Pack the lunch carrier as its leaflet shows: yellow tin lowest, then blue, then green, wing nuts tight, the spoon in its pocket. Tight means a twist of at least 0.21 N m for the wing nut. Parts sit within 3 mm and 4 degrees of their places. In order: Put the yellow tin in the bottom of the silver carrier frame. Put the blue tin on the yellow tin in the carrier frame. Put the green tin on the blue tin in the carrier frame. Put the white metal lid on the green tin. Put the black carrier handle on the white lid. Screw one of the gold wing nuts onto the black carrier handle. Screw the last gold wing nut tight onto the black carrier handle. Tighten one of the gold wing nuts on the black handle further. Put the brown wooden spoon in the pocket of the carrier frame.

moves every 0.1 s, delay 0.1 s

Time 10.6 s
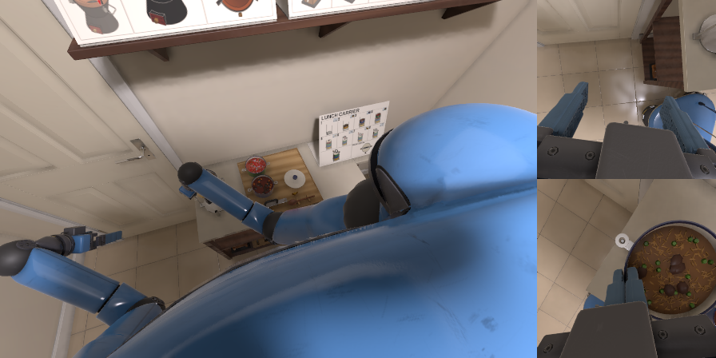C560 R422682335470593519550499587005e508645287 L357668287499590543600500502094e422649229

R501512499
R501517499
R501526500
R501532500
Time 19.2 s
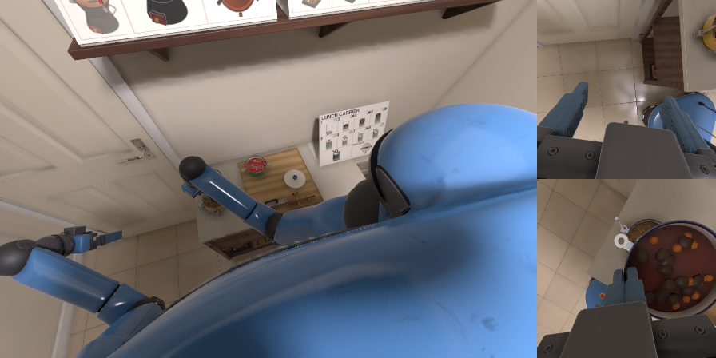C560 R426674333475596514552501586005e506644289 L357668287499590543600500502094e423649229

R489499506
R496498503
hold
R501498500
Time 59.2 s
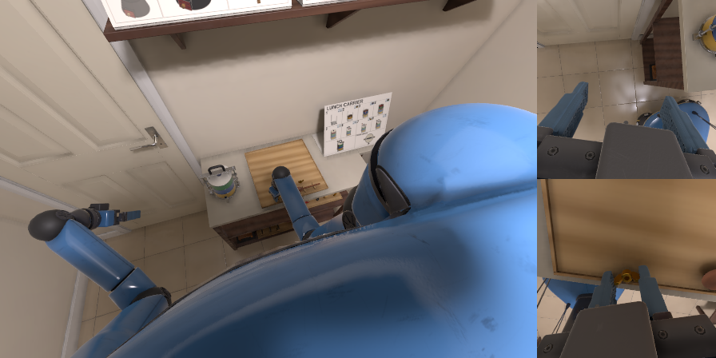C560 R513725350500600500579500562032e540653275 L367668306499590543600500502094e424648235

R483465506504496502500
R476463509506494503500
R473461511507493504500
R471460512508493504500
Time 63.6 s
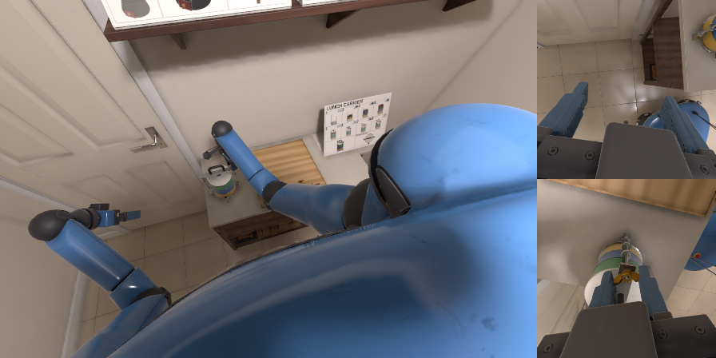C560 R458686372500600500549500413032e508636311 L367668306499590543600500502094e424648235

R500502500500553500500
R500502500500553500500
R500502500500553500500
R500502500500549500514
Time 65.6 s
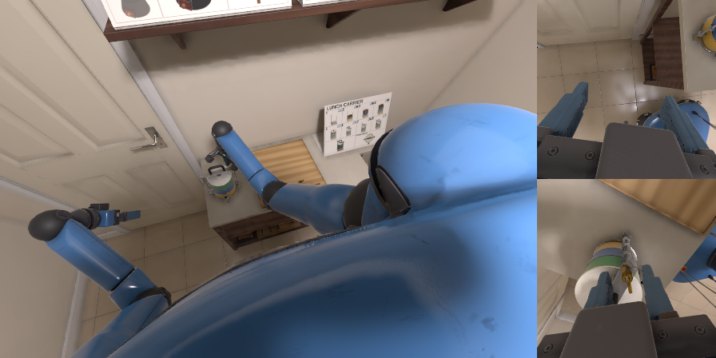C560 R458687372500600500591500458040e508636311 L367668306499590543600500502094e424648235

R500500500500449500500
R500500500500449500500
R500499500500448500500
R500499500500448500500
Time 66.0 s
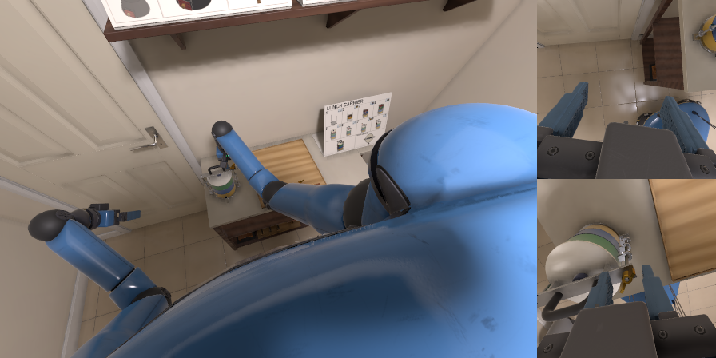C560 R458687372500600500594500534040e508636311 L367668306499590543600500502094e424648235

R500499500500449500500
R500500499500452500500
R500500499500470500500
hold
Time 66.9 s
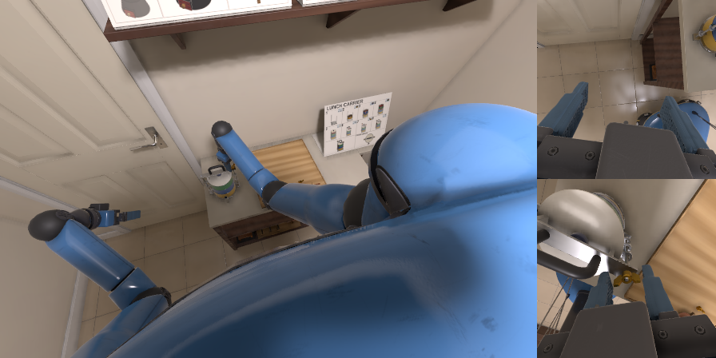C560 R457687372500600500554500584035e508636311 L367668306499590543600500502094e424648235

hold
hold
R500499500500504500500
R500499500500522500496
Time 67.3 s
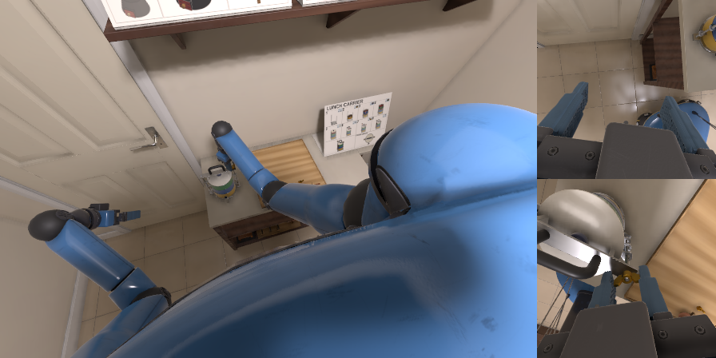C560 R457687372500600500556500583032e508636311 L367668306499590543600500502094e424648235

R501499500500541500500
R501499500500549500500
R501499500500551500500
R500499500500552500500
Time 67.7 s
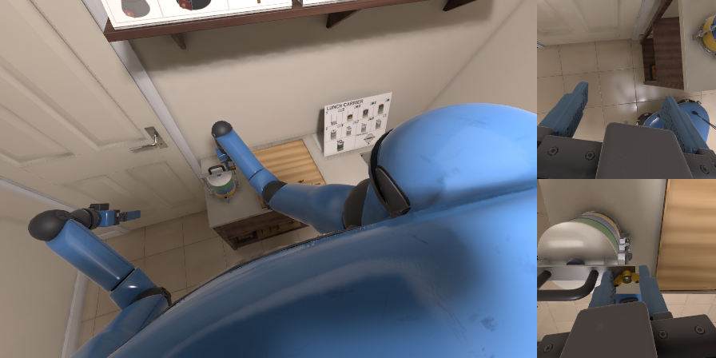C560 R458687372500600500596500529032e508636310 L367668306499590543600500502094e424648235

R500499500500552500500
R500499500500551500500
R500499500500552500500
R500499500500552500500
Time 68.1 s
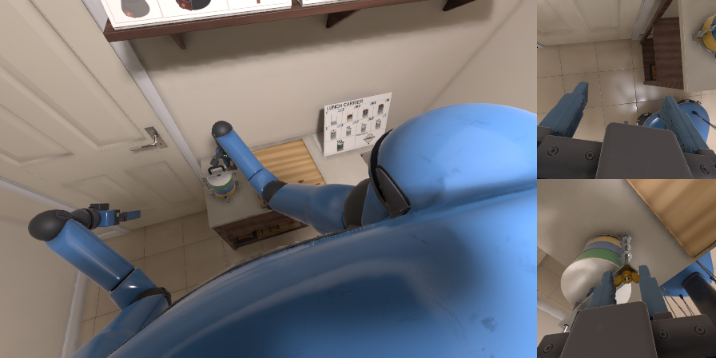C560 R458687372500600500588500453032e508636310 L367668306499590543600500502094e424648235

R500499500500552500500
R500499500500551500500
R500499500500551500500
R500499500500552500500
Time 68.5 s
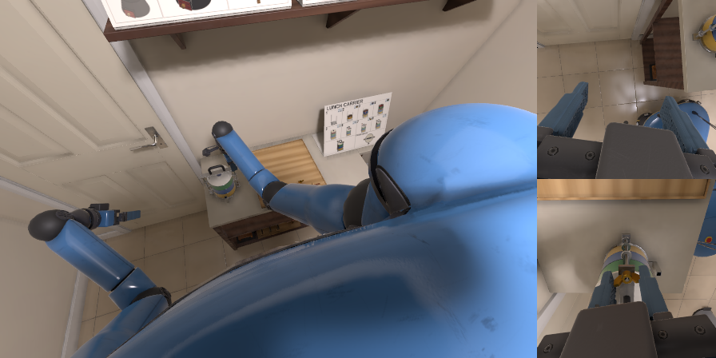C560 R458687372500600500529500404032e508636310 L367668306499590543600500502094e424648235

R500499500500552500500
R499499500500552500500
R499499500500548500514
R499499500500530500508
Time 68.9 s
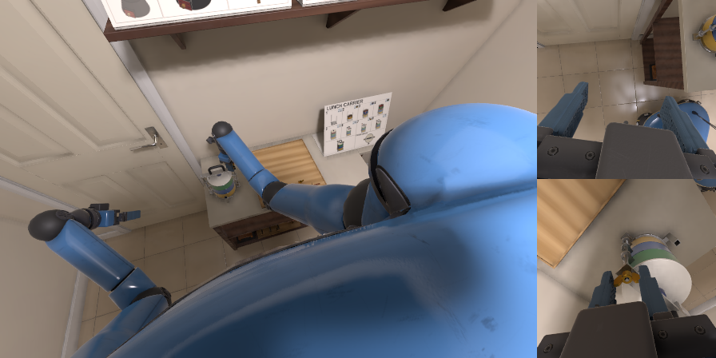C560 R458687372500600500455500411032e508637310 L367668306499590543600500502094e424648235

hold
hold
hold
hold
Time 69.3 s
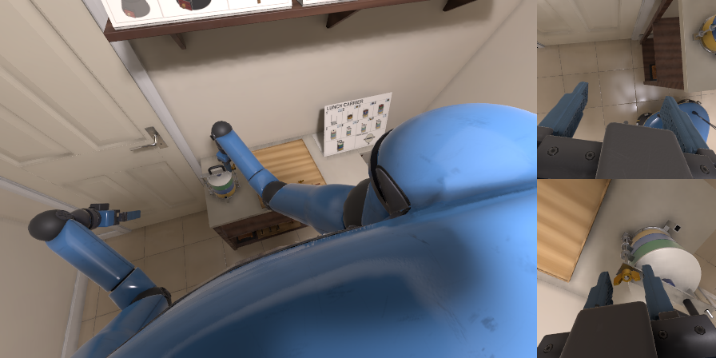C560 R458687372500600500447500415040e508636310 L367668306499590543600500502094e424648235

R501500500500496500500
R501500500500478500500
R501500500500459500500
R500500500500451500500
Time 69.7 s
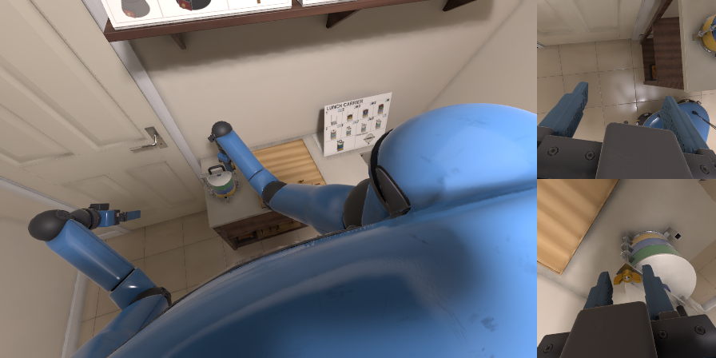C560 R458687372500600500477500403040e508636310 L367668306499590543600500502094e424648235

R500500500500449500500
R500500500500448500500
R500499500500448500500
R500499500500448500500
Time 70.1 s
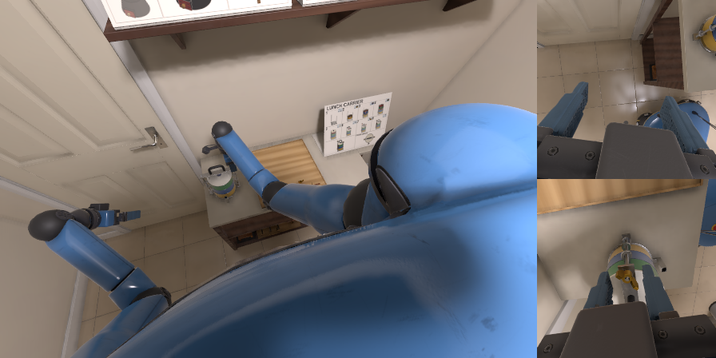C560 R458687372500600500552500415040e508636310 L367668306499590543600500502094e424648235

R500499500500448500500
R500500500500448500500
R500500500500449500500
R500500500500449500500
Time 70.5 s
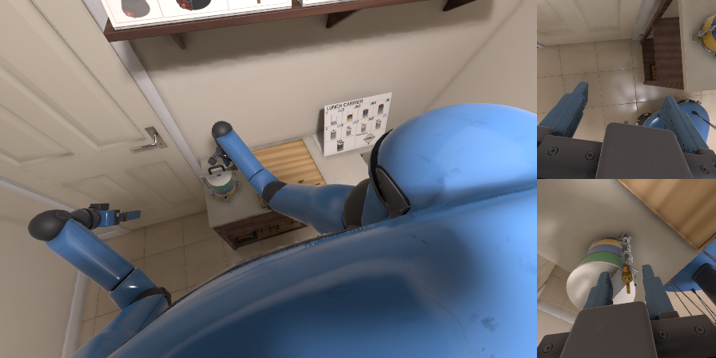C560 R458687372500600500597500476040e508636310 L367668306499590543600500502094e424648235

R500500500500448500500
R500500500500448500500
R500499500500448500500
R500499500500449500500
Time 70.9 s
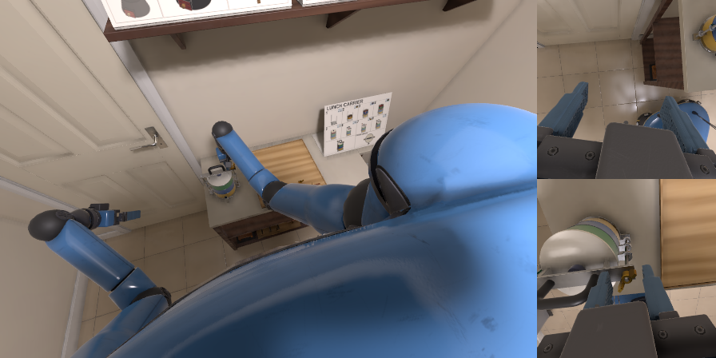C560 R458687372500600500580500560040e508636311 L367668306499590543600500502094e424648235

R500500500500452500488
R500500499500470500500
hold
hold
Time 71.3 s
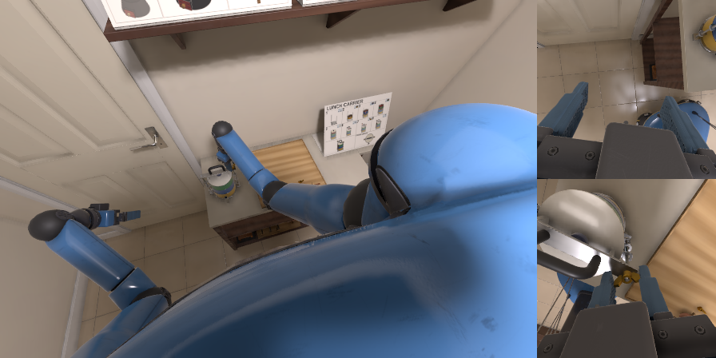C560 R457687372500600500553501585032e508636311 L367668306499590543600500502094e424648235

hold
hold
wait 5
R501499500500522500500
R501499500500543500500
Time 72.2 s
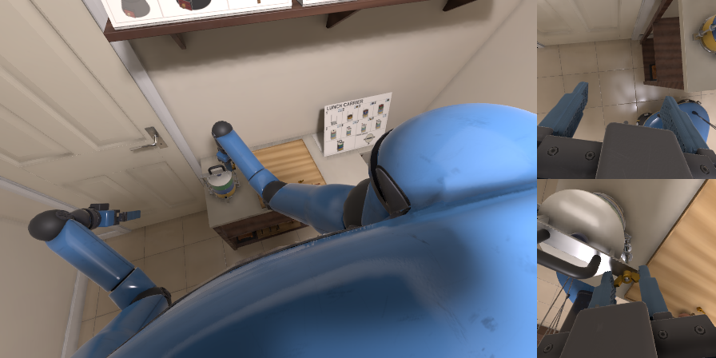C560 R458687372499600500564501577032e508636310 L367668306499590543600500502094e424648235

R501499500500551499500
R501499500500552499500
R501499500500552500500
R501499499500551500500
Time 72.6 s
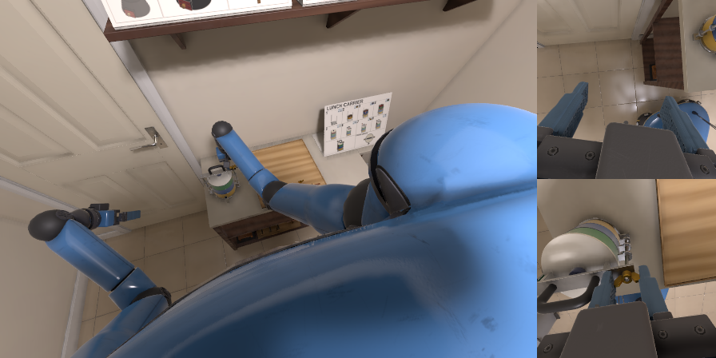C560 R458687372500600500600500500032e508636310 L367668306499590543600500502094e424648235

R501499499500551500500
R500499499500552500500
R500499499500552500500
R500499499500551500500
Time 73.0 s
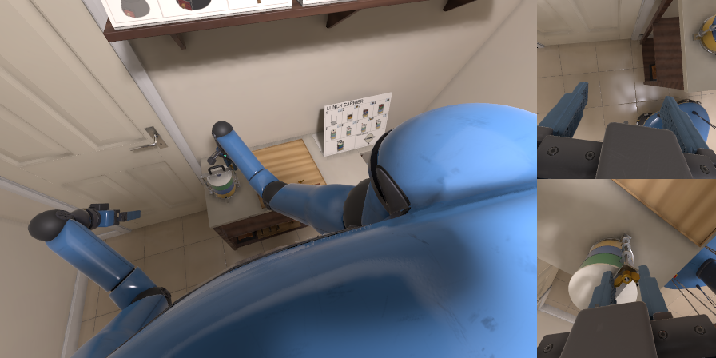C560 R458687372500600500577500436032e508636310 L367668306499590543600500502094e424648235

R500499499500551500500
R500499499500552500500
R500499499500552500500
R500499499500552500500
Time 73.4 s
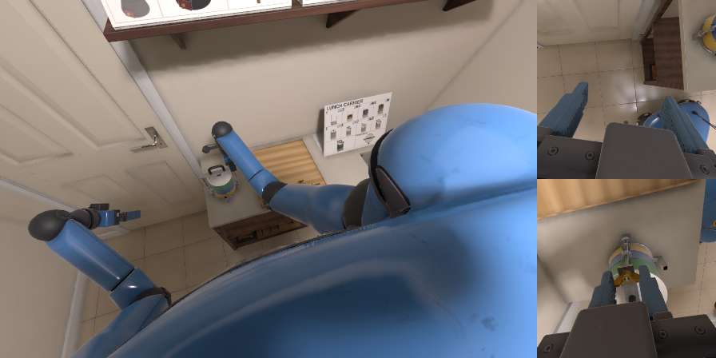C560 R458687372500600500510500401032e508637310 L367668306499590543600500502094e424648235

R500499500500552500500
R500499500500548500514
R500499500500530500508
hold
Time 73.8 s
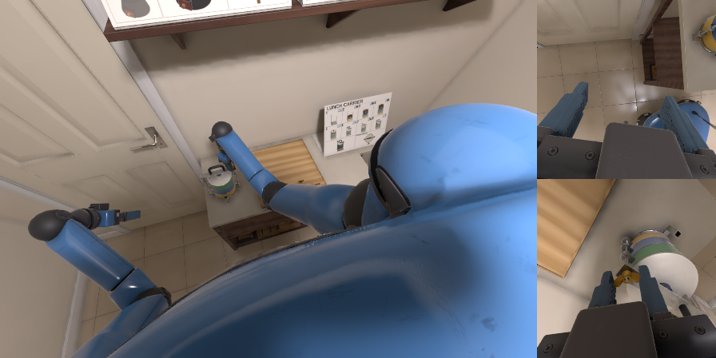C560 R458687372500600500448500415032e508637310 L367668306499590543600500502094e424648235

hold
R500499500500496500500
R500500500500478500500
R500500500500458500500
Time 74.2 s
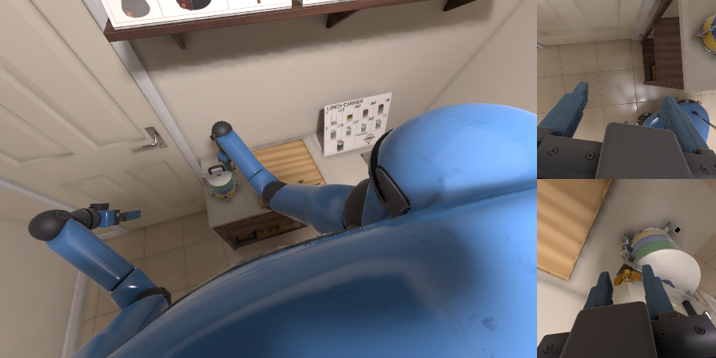C560 R458687372500600500459500409040e508636310 L367668306499590543600500502094e424648235

R501500500500448500500
R501499500500447500500
R500500500500447500500
R500500500500447500500
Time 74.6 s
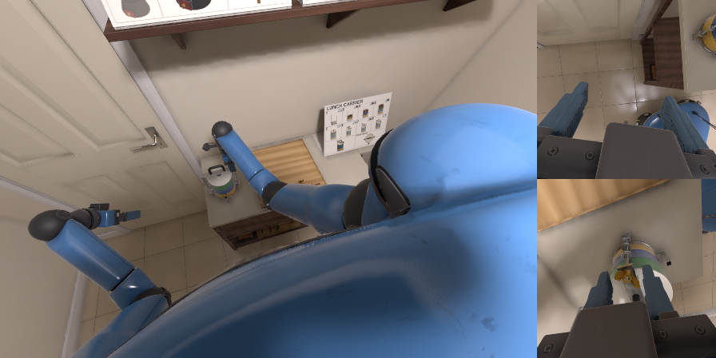C560 R458687372500600500537500407040e508636310 L367668306499590543600500502094e424648235

R500500500500447500500
R500499500500447500500
R500500500500447500500
R500500500500447500500
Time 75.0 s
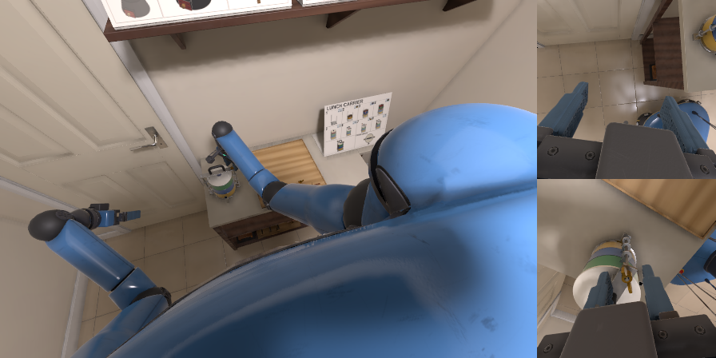C560 R458687372500600500592500462040e508636310 L367668306499590543600500502094e424648235

R500500500500447500500
R500499499500447500500
R500499499500447500500
R499500500500447500500
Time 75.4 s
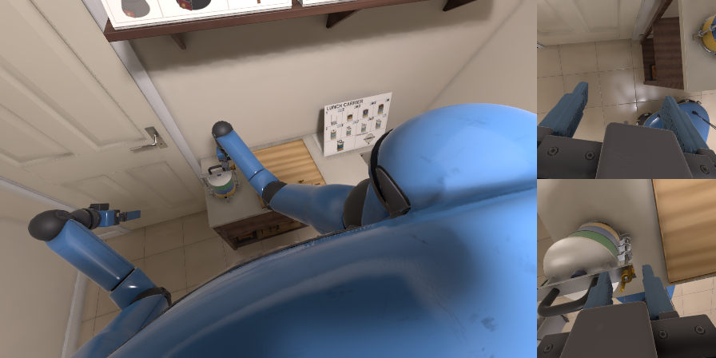C560 R458687372500600500592500540040e508637310 L367668306499590543600500502094e424648235

R499500500500447500500
R500499500500451500500
R500499499500469500500
hold
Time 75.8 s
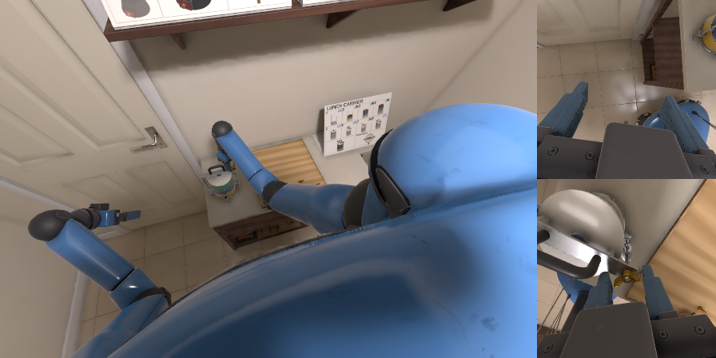C560 R457687372500600500547501588040e508636311 L367668306499590543600500502094e424648235

hold
R501500500500500500488
hold
hold
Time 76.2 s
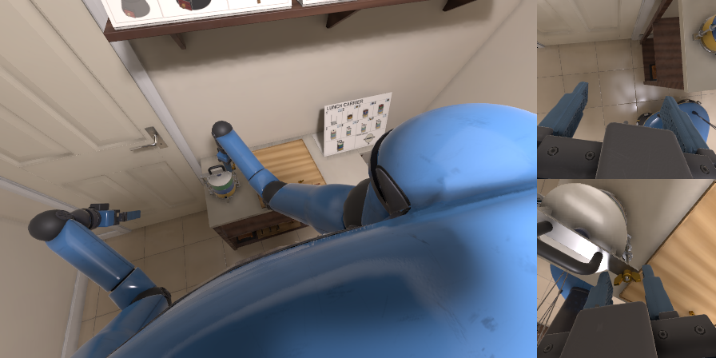C560 R458687372500600500546501589040e508636311 L367668306499590543600500502094e424648235

hold
hold
hold
R500500500500504500500
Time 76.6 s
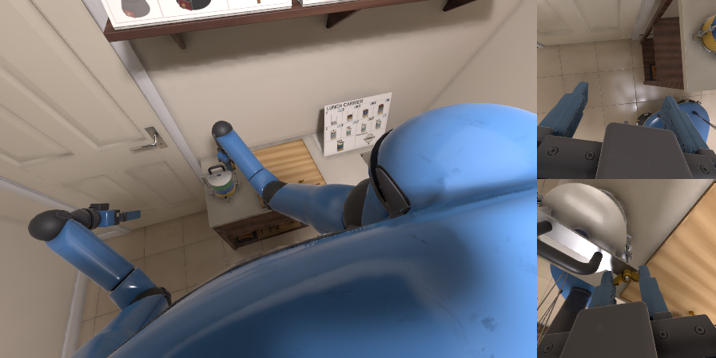C560 R458687372500600499546501589032e508636311 L367668306499590543600500502094e424648235

R500500500500522500500
R500500500500542500500
R500500500500551500500
R500500500500553499500
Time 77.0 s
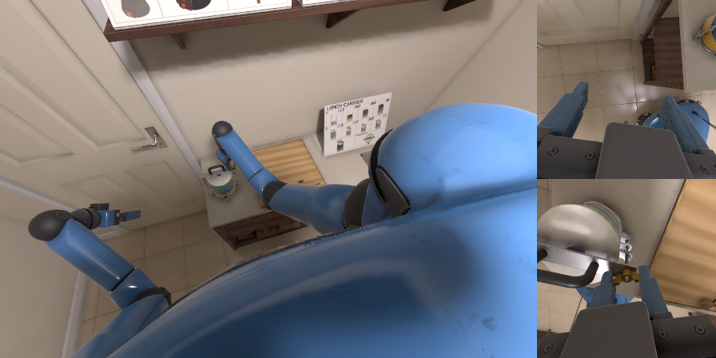C560 R458687372499600500585501553032e508636310 L367668306499590543600500502094e424648235

R500500500500553499500
R501500500500553500500
R501500500500553500500
R501500500500554500500
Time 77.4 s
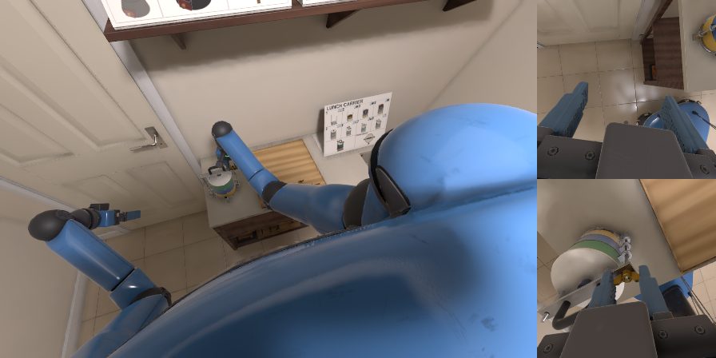C560 R458687372500600500597500476032e508636310 L367668306499590543600500502094e424648235

R501500500500553500500
R501500500500553500500
R500500500500553500500
R500500500500553500500
